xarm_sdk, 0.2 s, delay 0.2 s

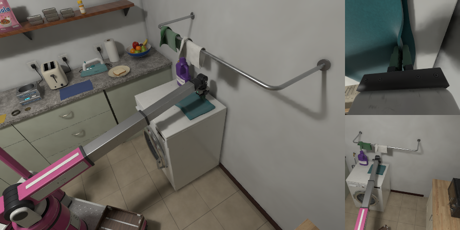R 762 1061 880, 4 5 -100, 70 71 7, 6. Camera 915 -167 1860, -24 69 -68, 96 25 -9
arm.set_servo_cartesian([761.7, 1060.7, 879.5, 176.2, -0.1, 135.3])
arm.set_gripper_position(58)

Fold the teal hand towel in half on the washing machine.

arm.set_servo_cartesian([762.3, 1061.0, 879.6, 176.2, -0.1, 135.3])
arm.set_gripper_position(324)
